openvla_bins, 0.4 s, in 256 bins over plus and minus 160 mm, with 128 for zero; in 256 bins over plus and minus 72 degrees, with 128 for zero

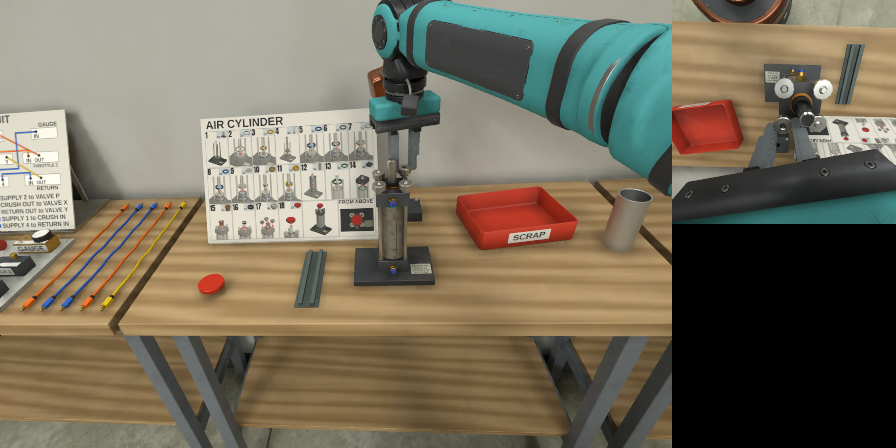R 124 -111 703, 9 83 56, -98 17 -10, 22. Base. Camera 539, -9 -83 -56

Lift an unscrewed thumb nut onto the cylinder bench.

127 107 113 128 128 128 0 128 128 128
